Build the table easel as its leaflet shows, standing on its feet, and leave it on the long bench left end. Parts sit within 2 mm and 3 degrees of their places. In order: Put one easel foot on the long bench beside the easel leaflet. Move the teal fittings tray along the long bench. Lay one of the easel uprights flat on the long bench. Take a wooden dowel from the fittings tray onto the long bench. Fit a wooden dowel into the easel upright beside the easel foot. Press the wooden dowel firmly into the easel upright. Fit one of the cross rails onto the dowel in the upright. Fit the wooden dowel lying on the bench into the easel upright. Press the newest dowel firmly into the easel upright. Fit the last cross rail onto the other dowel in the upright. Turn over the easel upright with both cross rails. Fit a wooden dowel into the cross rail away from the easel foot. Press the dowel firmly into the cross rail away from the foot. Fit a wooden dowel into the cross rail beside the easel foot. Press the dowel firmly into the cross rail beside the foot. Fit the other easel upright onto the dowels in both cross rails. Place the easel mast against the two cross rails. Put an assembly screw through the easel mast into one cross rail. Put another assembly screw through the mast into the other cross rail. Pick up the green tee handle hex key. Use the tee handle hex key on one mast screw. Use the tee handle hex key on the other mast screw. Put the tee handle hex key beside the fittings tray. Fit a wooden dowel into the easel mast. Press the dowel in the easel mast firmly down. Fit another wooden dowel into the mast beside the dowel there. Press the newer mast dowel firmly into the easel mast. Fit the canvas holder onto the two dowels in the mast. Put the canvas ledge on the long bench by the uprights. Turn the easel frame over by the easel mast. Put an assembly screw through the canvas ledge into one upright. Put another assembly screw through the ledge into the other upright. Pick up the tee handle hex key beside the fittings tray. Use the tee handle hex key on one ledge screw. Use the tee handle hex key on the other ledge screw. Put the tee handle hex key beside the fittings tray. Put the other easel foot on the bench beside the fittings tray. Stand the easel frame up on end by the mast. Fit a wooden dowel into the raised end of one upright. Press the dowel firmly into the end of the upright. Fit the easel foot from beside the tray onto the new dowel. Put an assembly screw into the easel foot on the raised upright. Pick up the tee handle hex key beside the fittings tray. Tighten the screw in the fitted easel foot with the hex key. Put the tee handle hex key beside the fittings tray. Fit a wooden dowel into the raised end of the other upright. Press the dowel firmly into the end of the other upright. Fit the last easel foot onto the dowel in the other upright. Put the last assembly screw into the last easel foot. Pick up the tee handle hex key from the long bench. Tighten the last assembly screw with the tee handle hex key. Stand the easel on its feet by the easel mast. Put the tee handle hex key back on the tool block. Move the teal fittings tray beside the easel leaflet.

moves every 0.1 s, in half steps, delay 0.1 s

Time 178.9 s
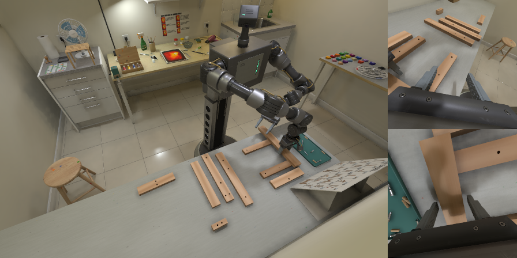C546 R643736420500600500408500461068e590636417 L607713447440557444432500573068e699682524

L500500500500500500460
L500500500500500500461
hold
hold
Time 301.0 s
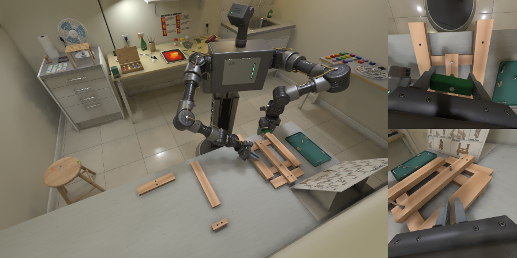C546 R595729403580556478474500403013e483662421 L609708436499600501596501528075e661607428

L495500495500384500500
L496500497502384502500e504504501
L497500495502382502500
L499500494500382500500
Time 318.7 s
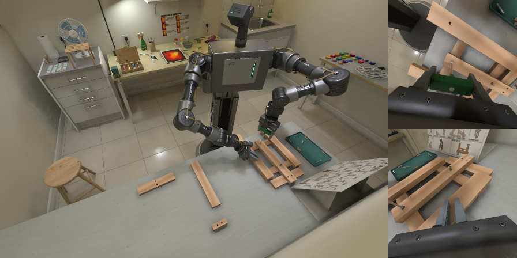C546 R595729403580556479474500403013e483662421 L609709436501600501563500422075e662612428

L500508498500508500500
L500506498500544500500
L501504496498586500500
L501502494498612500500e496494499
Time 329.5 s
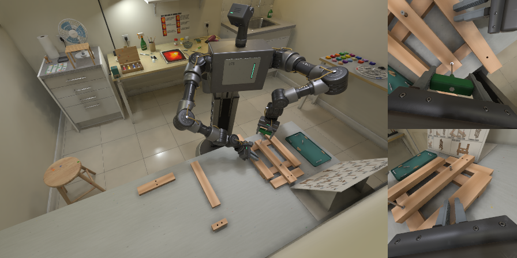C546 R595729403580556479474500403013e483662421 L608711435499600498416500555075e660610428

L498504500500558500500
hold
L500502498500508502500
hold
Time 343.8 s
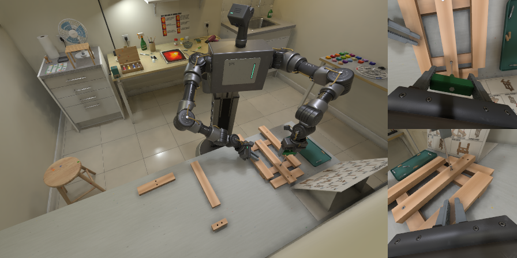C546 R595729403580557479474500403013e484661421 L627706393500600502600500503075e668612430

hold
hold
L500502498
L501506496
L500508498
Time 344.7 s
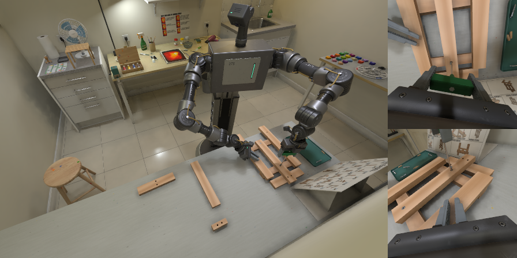C546 R596729403580556479474500403013e484661421 L627708393500600502600500503075e667614430

L502506500500532500500
L502506498500540500500
L502506498502542500500
L502506498500544500500
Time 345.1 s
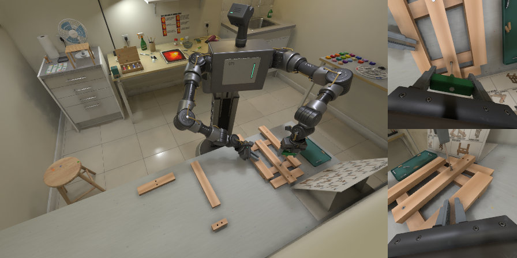C546 R595729403580556479474500403013e484661421 L627708393500600502599500483075e667613430

L502506498500544500500
L502506498500544500500
L502506498500542500500e492490499
L500508498500542500500
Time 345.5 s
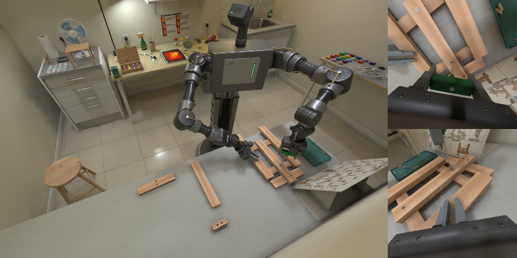C546 R595729403580556479474500403013e484661421 L628708393501600501589500455075e666611430

L500508498500544500500
L503508496500544500500
L503508496500544500500
L503508496500544500500
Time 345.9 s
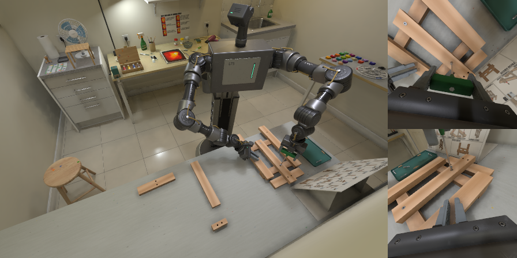C546 R595729403580556479474500403013e484661421 L628708393501600501573500431075e666609430

L503508496500548500500
L503510496500572500500
L503510494500598498500
L503512494500616498500e494494499
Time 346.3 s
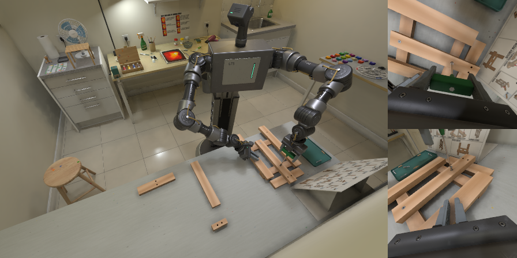C546 R595729403580556479474500403013e484661421 L628708392501600500547500411075e665608430

L503512494498620498500e498508498
L503514494498620500500e504514499
L503514494500620500500e500512498
L501514496500620498500e498510498
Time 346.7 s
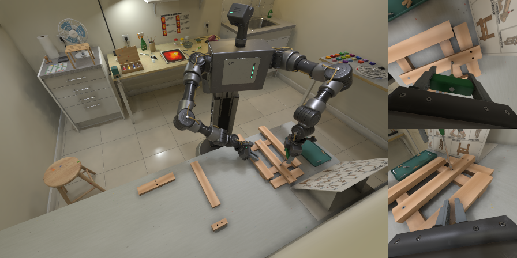C546 R595729403580556479474500403013e484661421 L628708391501600498460499408075e665607430

L500512498500620498500e500502500
L498508498500620498500e496496499
L496508497498620498500e500500500
L496508499498622498500e500510498
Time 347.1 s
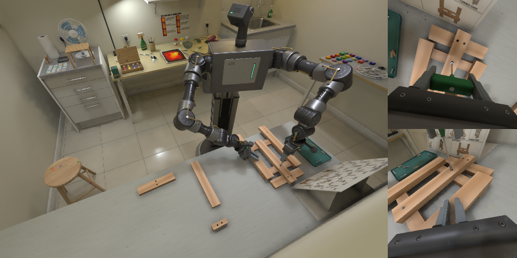C546 R595729403580556479474500403013e484661421 L628709391500600498410499457075e665607430

L498508500500622498500e504504501
L498508500500620500500e504504501
L498508502500620500500e502502500
L500508502500620500500e502504500
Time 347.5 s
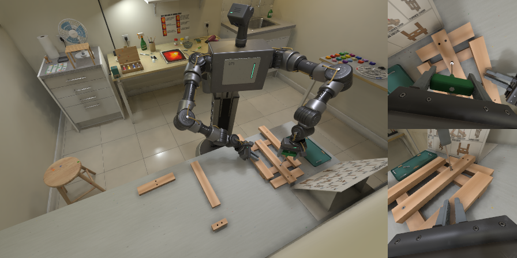C546 R595729403580556479474500403013e484661421 L627709391498600498411499546075e665608430

L499508504500620498500e500500500
L499508504500622498500e496506497
L499508504500622498500e494504497
L501508506500622500500e500502500
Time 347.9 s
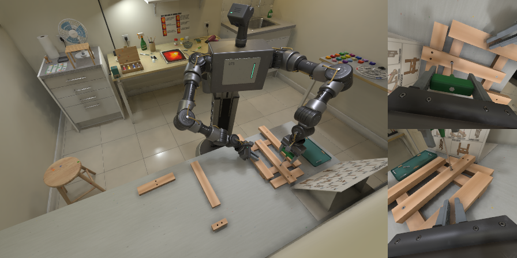C546 R595729403580556479474500403013e484661421 L626709391497600499462500593075e665608430

L501508506500622500500e498500500
L503508505500622498500
L503508505502614498500
L502508502502576498500
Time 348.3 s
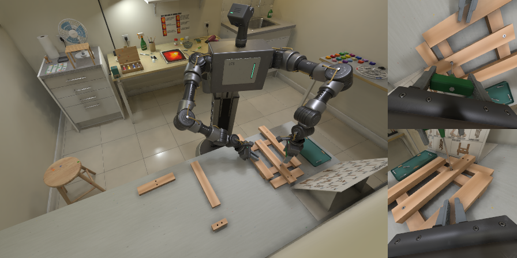C546 R595729403580556479474500403013e484661421 L626709392498600500551501586075e664606430

L502508502502534500500
hold
hold
hold
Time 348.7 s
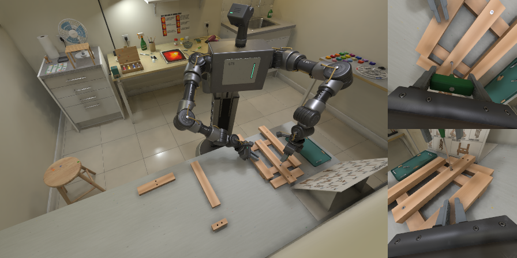C546 R595729403580556479474500403013e484661421 L626709392498600501569501572075e663605430

L500502500502500498500
L502498500502498498500
L502494500
L502490500502492500500
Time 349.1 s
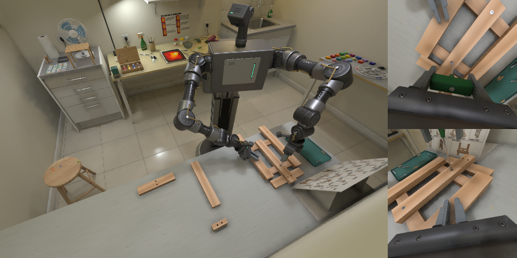C546 R595729403580556479474500403013e484661421 L626709392498600501569501572075e663605430

L500490500502454500500
L498496498502412500500
L499500496500390500500
L499502494500386500500
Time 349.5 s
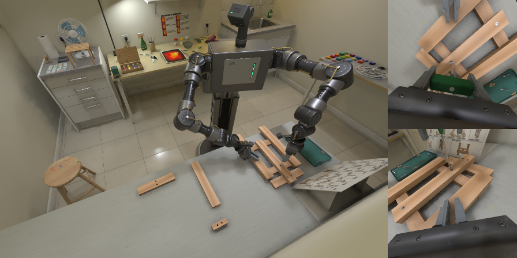C546 R595729403580556479474500403013e484661421 L626707392497600501545500590075e665606430

L501500494500384500500
L501500494502382500500
L501500494500382500500
L503502494500384500500e504520499
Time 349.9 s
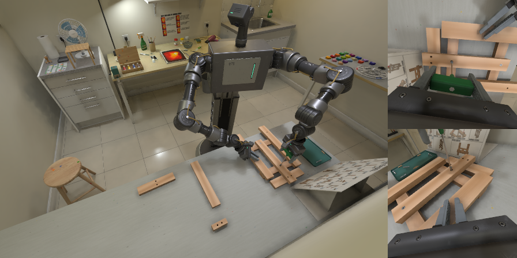C546 R595729403580556479474500403013e484661421 L626707391497600499458500591075e668612430

L503502494500382500500
L505500495500382500500
L505500497500382500500e502510500
L506500499500382500500e498502500
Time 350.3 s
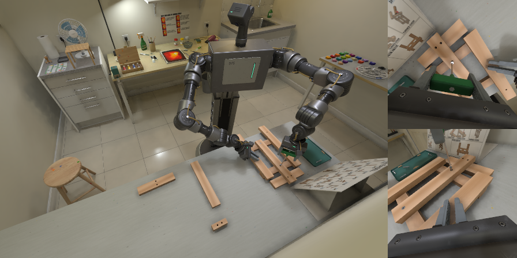C546 R595729403580556479474500403013e484661421 L627707391498600498409500541075e669615430

L504500501502382500500e500500500
L504500501502384500500e500496500
L504500501500382500500e498494500
L504500501500382500500e496490499
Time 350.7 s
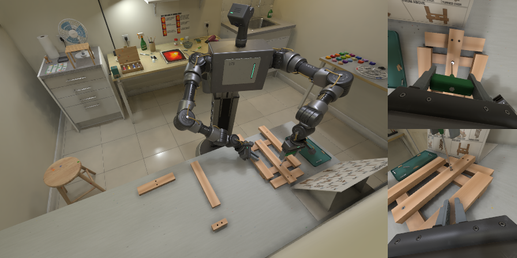C546 R595729403580556479474500403013e484661421 L628707391500600498407499462075e669616430

L502500502500382500500
L502502502502382500500e498496500
L501502504502382500500e498496500
L502500502502382500500e498492500
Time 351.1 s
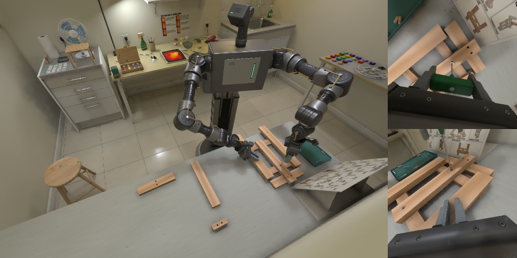C546 R596729403580556479474500403013e484661421 L628707392502600499463499407075e668615430

L501500504502382500500e502498500
L499500504500382500500e498496500
L497500504500382500500e500500500
L495500503500382500500e498496500
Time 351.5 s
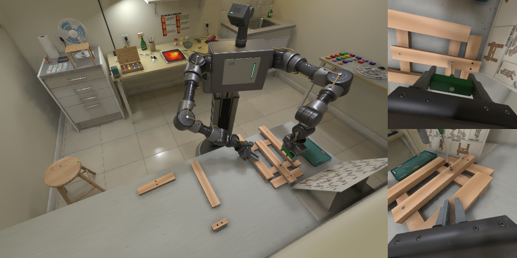C546 R596729403580556479474500403013e484661421 L628707392502600501552500414075e668614430

L496500501502382500500
L496500501502390500500e504506501
L498500500500426502500
hold
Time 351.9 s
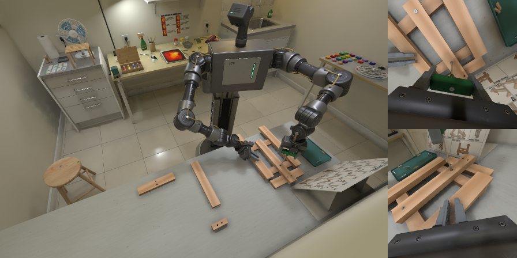C546 R595729403580556479474500403013e484661421 L627707393501600502594500467075e668615430

L500502500500494500500
hold
hold
L500500498
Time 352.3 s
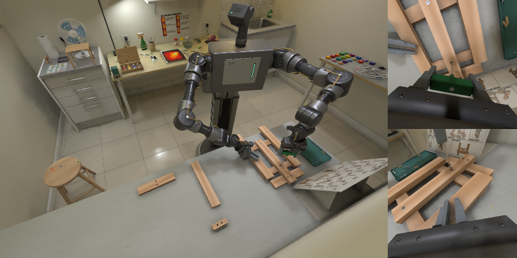C546 R596729403580556479474500403013e484661421 L627707393500600502598500481075e668615430

hold
L498500498
L497502495
L499506496
L500508498
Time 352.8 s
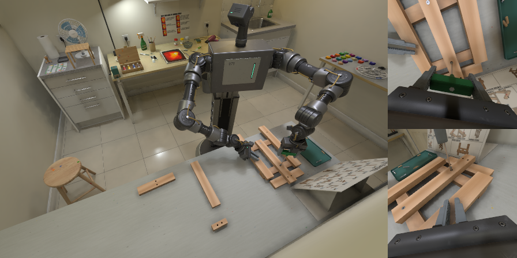C546 R596729403580556479474500403013e484661421 L627708393500600502598500480075e668616430

L500508498
L500508498500506500500
L502506498500544500500e494488499
L504504499498586500500
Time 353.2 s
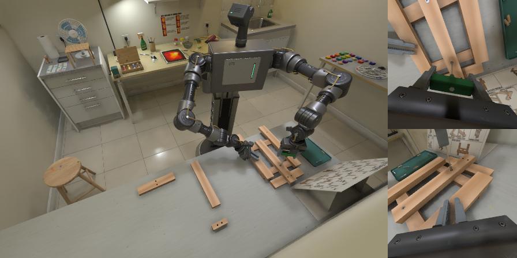C546 R595729403580556479474500403013e484661421 L627709392500600502597500476075e667616430

L505504497498612500500
L505504495500618498500e484474497
L503506494500620498500
L503506494500618498500
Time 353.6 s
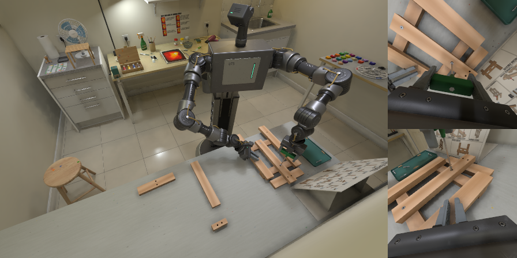C546 R595729403580556479474500403013e484661421 L628709392501600501556500417075e665611429

L503508494498618500500
L503508492498620500500e494494499
L501508492498620500500e496496499
L499508492498618498500e500502500
